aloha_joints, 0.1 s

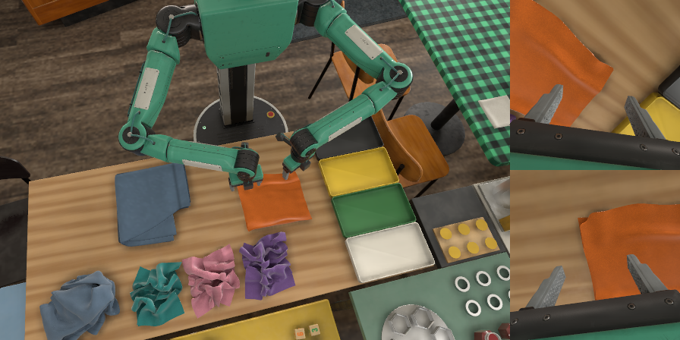R joints 69 31 -76 98 -105 96 -116, 578 -119 103, -4 0 -100, 1 100 0, 88. L joints 86 28 -98 101 -96 81 -82, 559 79 104, 0 0 -100, -42 91 0, 88. Torso joints 646. Base. Camera 1034 -239 1293, -39 13 -91, 25 97 3
[1.494, 0.495, -1.711, 1.762, -1.677, 1.413, -1.430, 0.80, 1.205, 0.545, -1.319, 1.709, -1.839, 1.682, -2.021, 0.80, 0.646, 0.000, 0.000, 0.000]

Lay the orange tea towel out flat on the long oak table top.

[1.489, 0.503, -1.705, 1.772, -1.681, 1.419, -1.280, 0.80, 1.211, 0.540, -1.316, 1.669, -1.829, 1.681, -2.055, 0.80, 0.646, 0.000, 0.000, 0.000]
